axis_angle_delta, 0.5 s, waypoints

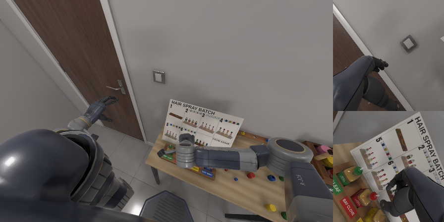R 389 38 143, 12 -23 -96, 92 38 2, 15, tips 15 26 124, 15 66 125, 6 44 68, -10 42 59, -22 41 54. L 365 454 292, 71 1 -71, -71 -1 -71, 96, tips 15 12 123, 21 -106 124, 4 -106 125, -13 -107 122, -28 -104 102. Base. Camera 105 33 732, 62 26 -74, 39 -92 0

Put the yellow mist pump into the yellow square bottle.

right position: 7.4 -17.6 5.2; rotation: 0.73 0.22 -0.64 8.9; gripper: 1.4; thumb: 0.0 0.0 0.0; index: 0.0 0.1 0.0; middle: 0.0 -0.1 0.6; ring: 0.0 -0.1 0.6; little: 0.1 -0.2 0.5
left position: 0.0 -0.1 0.1; rotation: 0.99 0.12 -0.02 0.1
base: 0.0 0.0 0.0
